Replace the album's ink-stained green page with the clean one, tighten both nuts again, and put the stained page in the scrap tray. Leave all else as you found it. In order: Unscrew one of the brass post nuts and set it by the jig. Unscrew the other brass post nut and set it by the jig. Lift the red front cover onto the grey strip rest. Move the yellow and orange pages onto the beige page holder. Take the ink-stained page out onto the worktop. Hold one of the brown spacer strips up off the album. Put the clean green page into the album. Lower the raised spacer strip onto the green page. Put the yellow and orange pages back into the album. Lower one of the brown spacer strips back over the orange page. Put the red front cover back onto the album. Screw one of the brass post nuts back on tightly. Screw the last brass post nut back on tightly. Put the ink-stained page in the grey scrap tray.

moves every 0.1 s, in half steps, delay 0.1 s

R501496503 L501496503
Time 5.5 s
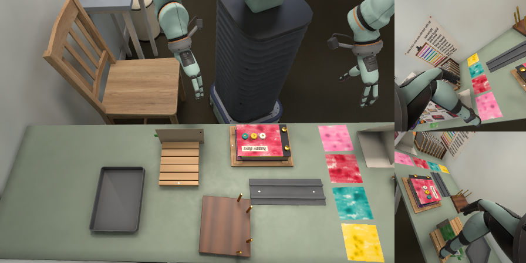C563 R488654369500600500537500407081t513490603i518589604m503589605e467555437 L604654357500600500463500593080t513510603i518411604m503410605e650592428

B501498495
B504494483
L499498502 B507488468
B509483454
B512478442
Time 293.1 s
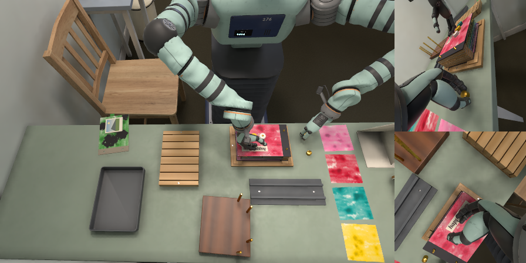C563 R541698334580557480445582514034t513515605i520563605m505560605e468616379 L591717353500600499573501568014t513475604i520449606m505449606e664637401

Rm501508501 L499498502t500499500i500501500m500501500
Lt500494499i500502499m500503499
Rm501509501 Lt501490497i499502498m500505498
Rm500509501 Lt500494499i499501499m500503499
Rm500509501 Lt500494498i499502499
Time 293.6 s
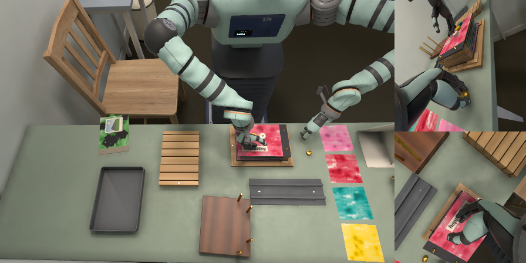C563 R541697334580557480445582514035t513515605i520563605m506561605e469616379 L591717353500600499573501568011t513475604i520451605m506450605e664637401

Rm500510501 L497494501t500493498i499504499m499504498
L497482501
R499502502 L499468502t501492498
Rm500511502 L499442502
L496422500500496500500
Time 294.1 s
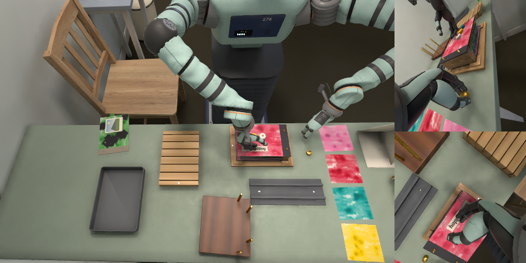C563 R541697334580557480445582514035t513515605i520563605m505561605e469616379 L591712353500600499573501568011t513475604i520451605m505450605e664635402

L482420500501478498500t500491498
Rm500511501 L467432499503454499500t500490497m500504498
L454460497502434501500i499505498m500505498e459482452
Rm500511501 L445484497500422500500
L442496495498416499500
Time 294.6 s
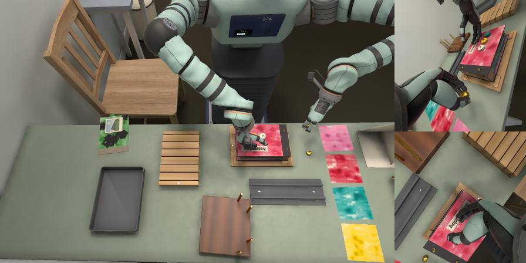C563 R541697334580557480445582514036t513515605i520563605m505563605e469616379 L584696352500600501542499591011t513474604i520451605m505450605e661627400

Rm500511501 L442500495498416499500t501490497
L444500496498420499500e378472419
Rm500512501 L450502497498426499500e373466437
L460502500499440497500
L469502500501456498500
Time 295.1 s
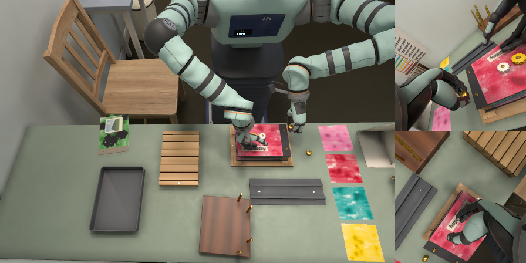C563 R541697334580557480445582514036t513515605i520563605m505562605e469615379 L570697351500600500469500595010t513474604i520451605m505450605e632621379

L482506500500474500500
L493512501500488500500
hold
Rm501513501
hold
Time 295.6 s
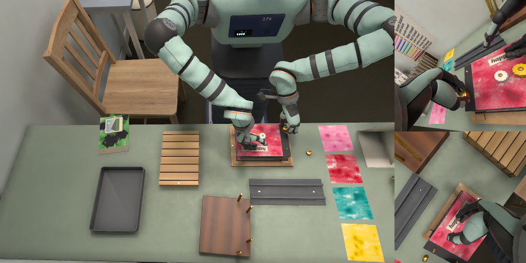C563 R541697334580557480445582514036t513515605i520563605m505563605e469615379 L566699351500600500453500588010t513474604i520451605m505450605e620619375

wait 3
Rm500513501 L500500500
hold
Rm500514501
hold
hold
L499500502
L499502502
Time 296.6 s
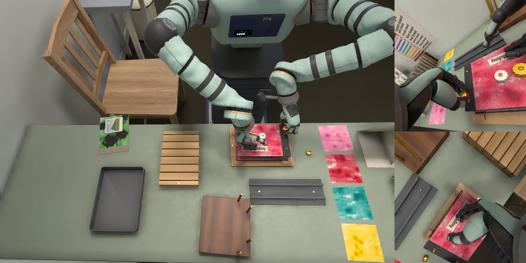C563 R541697334580557480445582514036t513515605i520563605m505563605e469615379 L566699351500600500453500588010t513474604i520451605m505450605e620619375

L499504502
L499504502
L499504502
L499504502
hold
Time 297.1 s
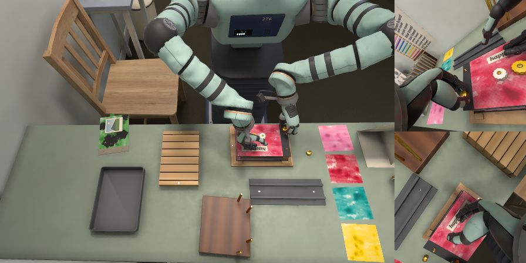C563 R541697334580557480445582514036t513515605i520563605m505563605e469615379 L566701351500600500453500588010t513474604i520451605m505450605e620620375

hold
Rm501514501 L499498502500546500500
L497498501500592500500t500490497
L501498503499606502500
L502498501499608502500
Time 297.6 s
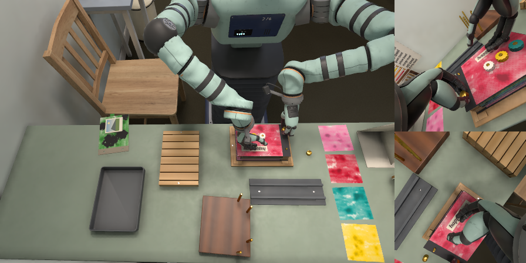C563 R541697334580557480445582514036t513515605i520563605m506563605e469615379 L566701351500600501495499600010t513474604i520451605m505450605e630625377

L500498500500610500500
L501500503502608501500e554502539
Rm500514501 L501500503501598503500e523478525
L502498501501586503500
L501498498499580502500e508514502
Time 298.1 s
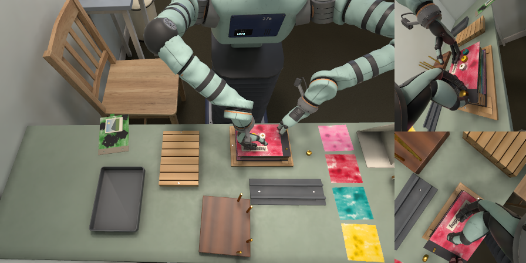C563 R541697334580557480445582514036t513515605i520563605m505564605e469615379 L566702351501600501580499560010t513473604i520451605m505450605e648628387

L499498497499580502500e513558493
L500498500502584501500
L500498500502594501500
L500498500502604501500
L499498502502610501500
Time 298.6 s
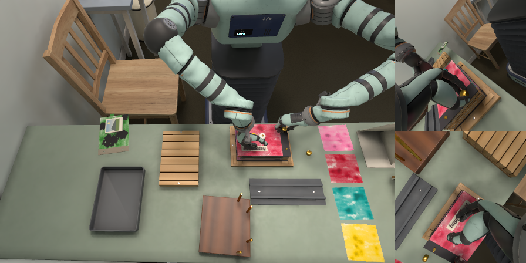C563 R541697334580557480445582514036t513515605i520563605m505564605e469615379 L567702351501600500598499481010t513473604i520450605m505450605e648639384

L497498501502608501500t499493498e427526453
Rm500513501 L498498499502578501500t500497499i500503499m500503499
L497498501500534500500t501500500i500499500m500499500
L499496502499476497500t500501500
L500496500501426498500t500501500i500498500m500498500
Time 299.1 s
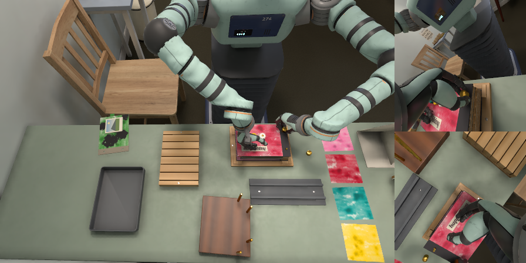C563 R541697334580557480445582514036t513515605i520563605m505564605e469615379 L566702351500600500568500427012t514474604i520450605m505450605e636645376

L500498500500398500500t500502500i500497500m500497500e561480538
L500498500500390500500t500504500i500496500m500496500
L500498500500396500500t500505500i500493500m500493500
L499496502499406502500e516436526
L498496504497412501500t499502500i500497500
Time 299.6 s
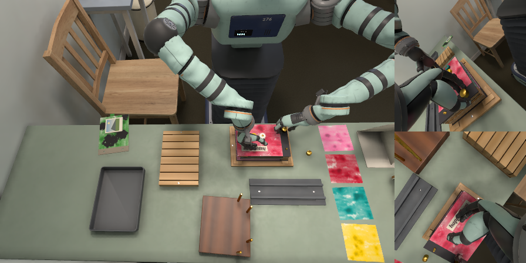C563 R541697334580557480445582514036t513515605i520563605m505564605e469616379 L567702351501600500599499511022t513478604i520443605m505443605e649638385

L498496504500418500500i500499500m501499500
Rm501512500 L495498504502422501500e495496497
L496498503500418500500e495526488
L499496497497406501500
L499494497496396500500t500496500i500505500m500504500
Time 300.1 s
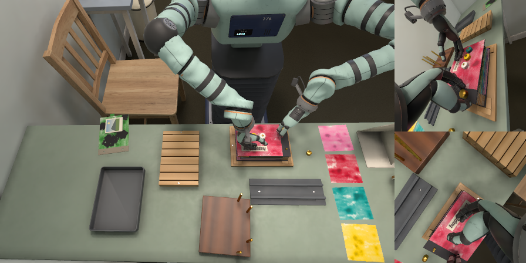C563 R541697334580557480445582514036t513515605i520563605m505563605e469616379 L567702351500600502561498579026t512480604i520441605m506441605e648629386

L496496500498392499500m500505500
L496498500499390497500i500505500m500505500
L497498501499390497500t500497500i500506500m500505500e384456458
Rm500512502 L499496502497424496500t500497500i500505500m500505500
L499496502498510495500i500506500m500505500
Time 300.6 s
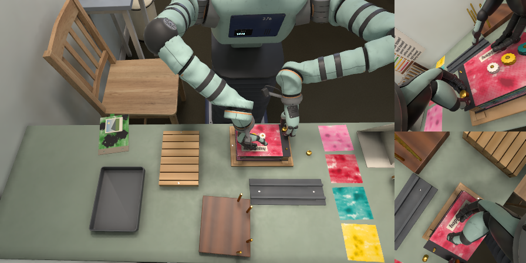C563 R541697334580557480445582514036t513515605i520563605m505563605e469615379 L566702351498600500467499595015t513476604i520448606m506448605e628625376

Rm500513502 L499498502502580496500t500502500i500506500m500505500
L504498502500604500500t500502500m500500499
L504498502500610500500t501496499i499502499m500503498
L501500503500610500500t501490498i498503498m499504498
L501500503502606501500t501487497i498506497m499506498
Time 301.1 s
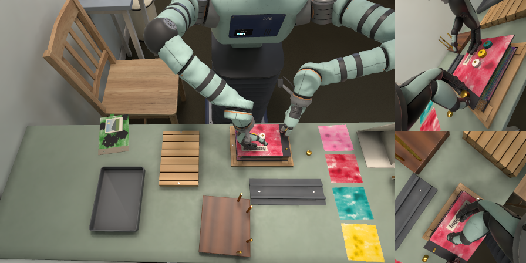C563 R541697334580557480445582514036t513515605i520563605m505564606e469615379 L566702351501600501542499591012t513475604i521451606m506450605e643631382

L501498503502598501500t501489497
L500498500501588503500t500491498i498508497
Rm501512500 L499498497499586502500t500492498i498508497m500506497e508536497
L499498497499588502500e504566488
L500498500501594503500t500491497m500505498
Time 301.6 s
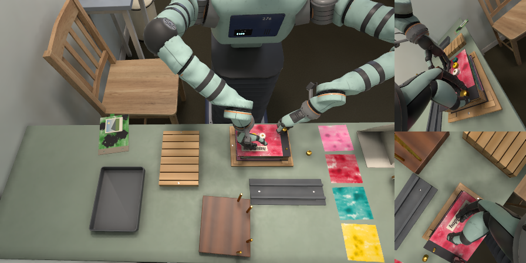C563 R541697334580557480445582514036t513515605i520563605m505563605e469615379 L566702351502600499597498525010t513473604i520451606m505451605e651634387

L500496500504602502500
L499496502502608501500
Rm500513501 L497498501502610501500
L497496501502594501500t500495499i499505499m500503499
L497496501502552501500t500499500i500501500m500501500
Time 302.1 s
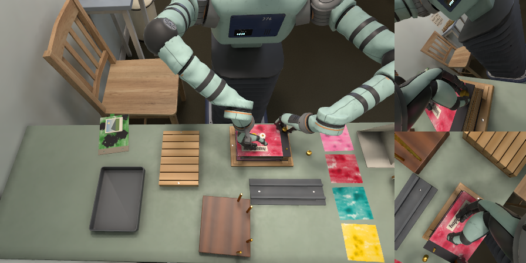C563 R541697334580557480445582514036t513515605i520563605m505563605e469615379 L567702351500600500576500435010t513473604i520451606m505451605e641647378

L499496502500518500500t500501500i500499500m500499500
Lt500501500i500498500m500498500
Lt500502500i500498500m500497500
Lt500502500i500497500m500497500
Lt500506500i500492500m500492500
Lt500505500m500494500
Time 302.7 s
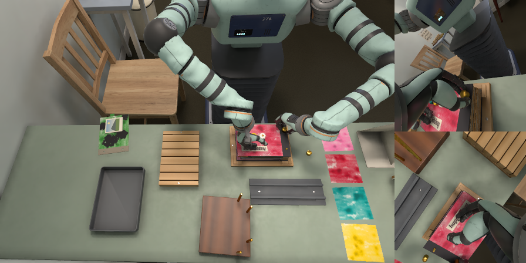C563 R541697334580557480445582514036t513515605i520563605m505563605e469615379 L567701351500600500565500424017t513476604i520447606m505447605e636648376

Rm501514502 L498498499t500503500i500495499
hold
L499498502500484500500e507494504
L499498502500442500500
L499498502500406500500
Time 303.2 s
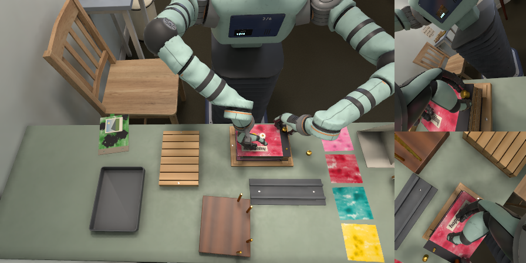C563 R541697334580557480445582514036t513515605i520563605m506564606e469615379 L566701351500600500573500432026t512480604i520441605m505441606e637647376

Rm501513500 L502498501500392500500m501500500
L502498501500392500500e550458539
Rm500512500 L499498502500398500500
L497496501499402502500
L496496503499408502500
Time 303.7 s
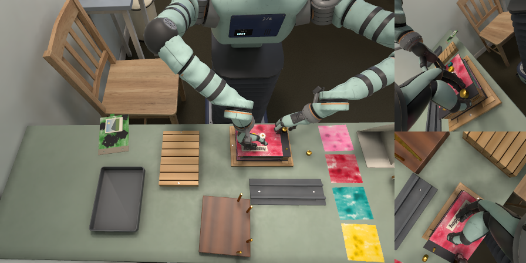C563 R541697334580557480445582514036t513515605i520563605m506563605e469615379 L567702351502600501597498523026t512480604i520441605m506442605e650638386

L495496504499412502500
L496498503500408500500
L498496499498402499500
L496496498496396498500t500495500i500504500m500506500
L496496500496392498500
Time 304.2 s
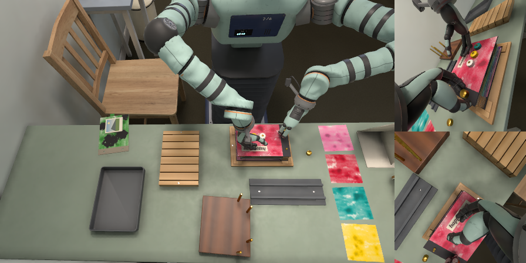C563 R541697334580557480445582514036t513515605i520563605m505563605e469616379 L567702351500600502543498590026t512480604i521441605m506442606e648633385

L497496501498390499500t500495500i499504500m500506500
L497496501498390499500t500496500i499504500m500506499e389460458
L497496501497432496500t500496500i500504500m500506500
L497496501497518496500t500498500i500504500m500503500
L499498502498582499500t501501500i500504500m499500499
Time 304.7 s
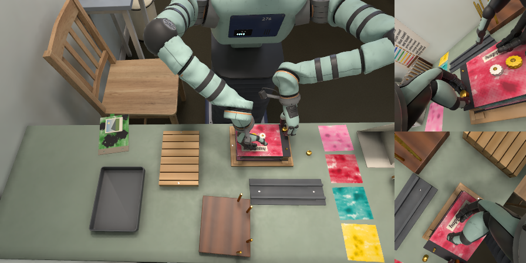C563 R541697334580557480445582514036t513515605i520563605m505563605e469615379 L566702351500600501467499595014t512475605i520448605m506449606e626626375

L502498501500606500500i500504500
L502498501500610500500t500497499i500499500m500503499
L499498502500610500500t500492498i499502499m500505499e573512547
L499498502502606501500t501488497i499504498m500507498
L500498500501598503500t501488497i499506498m499507497
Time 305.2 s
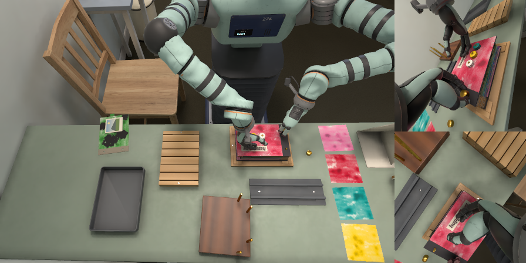C563 R541697334580557480445582514036t513515605i520563605m505564605e469615379 L567702351502600501561498579012t513474604i520449605m505450606e648634385

Rm500512502 L498496499500590504500m500508497
L499496497501590503500t500490497m500507497e501534494
L498498499501592503500
L497498501501598503500
L497496501502606501500
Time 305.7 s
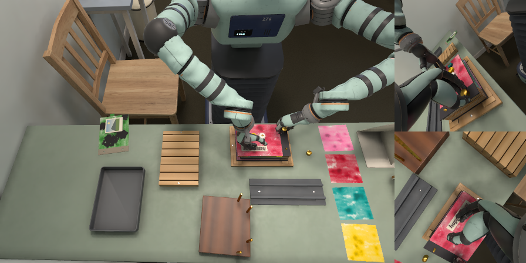C563 R541697334580557480445582514036t513515605i520563605m505564606e469616379 L567702351501600500600499503010t514472604i520448605m506451605e651639386

L497496501502608501500
L497496501502608501500
Rm501512500 L499496502502582501500t500496499i499503499m500503499
L499496502500538500500t501500500i500499500m500500499e466498483
L501496503499482497500t500501500m500499500
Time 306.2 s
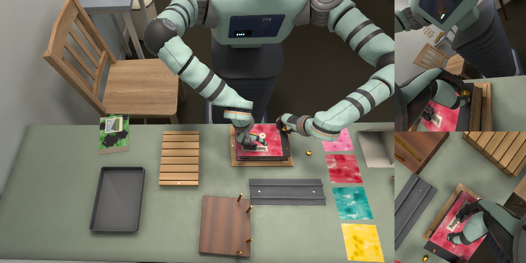C563 R541697334580557480445582514036t513515605i520563605m505563606e469615379 L566702350499600500566501425010t513473604i520448605m506451605e637649376

L501498503501428498500t500502500i500499500m500498500
L501498503500398500500t500502500i500498500m500498500
L501498503500390500500t500503500i500496500m500497500e559468542
L499498502500392500500t500505500i500494500m500491500
L498496499499398502500i500496500
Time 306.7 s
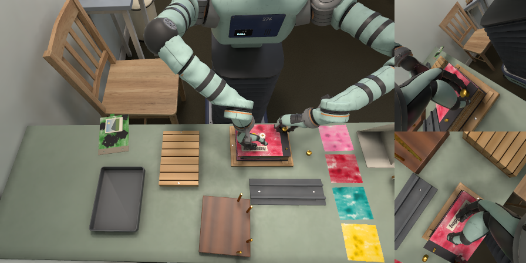C563 R541697334580557480445582514036t513515605i520563605m506564605e469615379 L567702351502600500600498491018t513476604i520444606m506447606e648643383

L499496502499404502500m500495500
L497496505499410502500
L495496504499412502500m500501500
L496498503499404502500
L496496500499394502500t499498500i500503500m500502500
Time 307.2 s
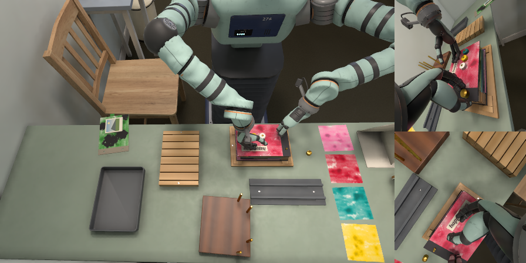C563 R541697334580557480445582514036t513515605i520563605m506563605e469616379 L567702351501600501570498572026t513480604i520441606m506441606e650633387

L496496500497390501500t499495500i500506500m500506500
L496496500497390501500i500506500
L496496503498388499500t500496500i500506500m500506500e394464452
L496496503499396497500t500501500i500506500m500506500
L497496501497464496500t501501500i500506500m500506500
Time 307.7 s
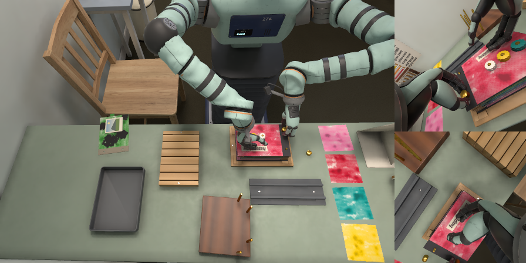C563 R541697334580557480445582514036t513515605i520563605m506564605e469615379 L567702351499600501475499597015t512476605i521448606m506448606e633630377

Rm500512501 L497498501498550499500i499507500m500506500
L501498503500596500500i499507499m500501499
L503498504500608500500t500497499i499503499m500503498
L501500503500610500500t500492498i499504498m499504498e581522548
L500500504501610503500t501489497i498506497m499506497
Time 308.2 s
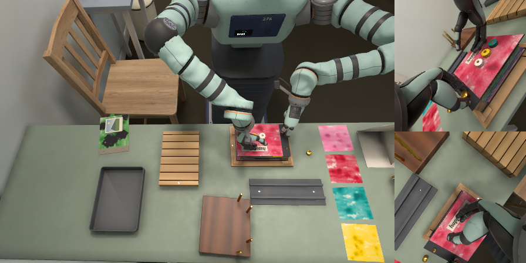C563 R541697334580557480445582514036t513515605i520563605m505563605e469615379 L566702351501600501532499595012t513476604i521452606m506451605e642634381

L501498503501604503500t501488497i498508497m499507497
L500498500501594503500t500490497
L501496498501588503500t500491498i498510497e506518501
L501496498501590503500
Rm501513502 L500498500501594503500i498510496
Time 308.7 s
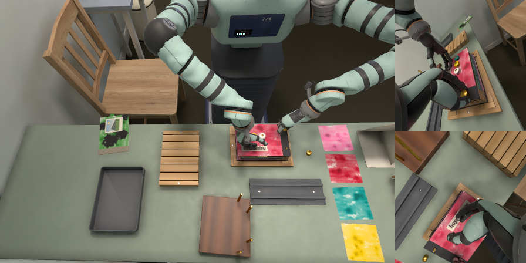C563 R541697334580557480445582514036t513515605i520563605m505563605e469616379 L567702351502600500595498531009t514474604i521451606m505453605e651635387

L500498500501600503500
L499496502502608501500
L498496499502610501500
L498496499502602501500t500494498i498507497m500505498
L500496500500564500500t500498499i499502499m500501499
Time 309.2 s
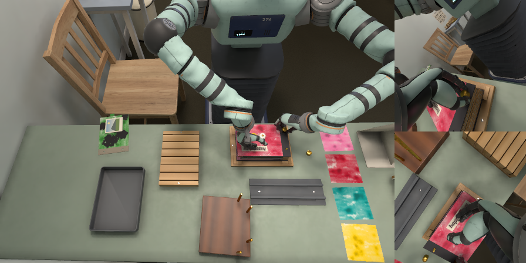C563 R541697334580557480445582514036t513515605i520563605m505564606e469616379 L566702351500600500579500438009t513474604i521452606m505452605e642647379

L498496499501524498500t500501500i500499500m500499500
Rm500512500 L500496500501506498500t500501500i500499500m500499500
Lt500503500i500498500m500497500
Lt500503500i500498500m500497500
Lt500506500i500494499m500492499
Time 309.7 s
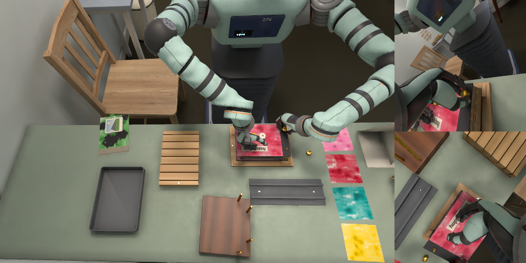C563 R541697334580557480445582514036t513515605i520563605m505563605e469616379 L566702351500600500565500424014t513475604i522448606m505450605e636648375

Li499491499m500490500
Lt500503500i498493499m501493500
Rm501513501 Li499497500
Li499500500m501500500
L499498502500482500500
